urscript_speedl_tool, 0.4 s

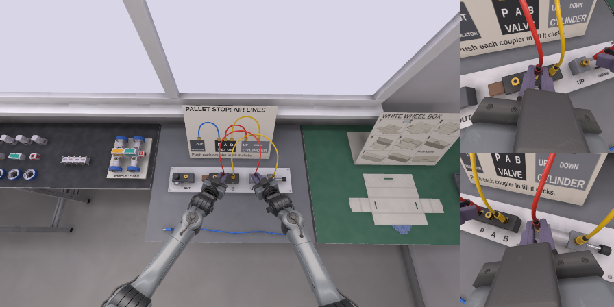R 119 912 238, -32 64 70, 91 1 42, 13. L -36 912 241, 33 64 69, 90 0 -43, 13. Base. Head 0 69. Camera 1020, 0 93 36, 100 0 0

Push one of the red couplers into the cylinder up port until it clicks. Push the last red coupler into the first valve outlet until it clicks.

speedl(in_tool([-0.008, 0.000, 0.007, 0.00, 0.00, 0.00]), a=5) # right
rq_move(255) # right
speedl(in_tool([-0.008, 0.000, 0.007, 0.00, 0.00, 0.00]), a=5) # left
rq_move(255) # left
set_base([0.000, 0.000, 0.000])
set_head([0.00, 0.00])
